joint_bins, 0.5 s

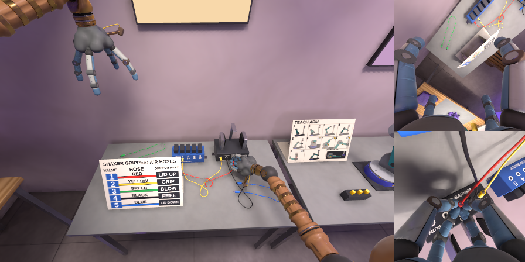R joints 82 29 -95 86 56 -34 -41, 760 -274 57, 71 40 -58, 44 39 81, 5, tips 0 -15 178, 15 8 177, -1 9 175, -7 -2 174. L joints 46 106 -78 76 -77 105 -56, 765 335 658, 0 0 -100, 0 -100 0, 195, tips 0 110 179, 110 0 179, 0 -110 179, -110 0 179. Torso joints 516. Base. Camera 120 -3 964, 72 -3 -70, -4 -100 0

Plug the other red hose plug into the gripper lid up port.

127 128 128 127 129 129 127 0 128 128 128 128 127 128 128 128 128 128 128 128 128 128 128 128 128 128 128 255 128 128 128 128 128 128 128 128 128 128 128 128 128 128 128 128
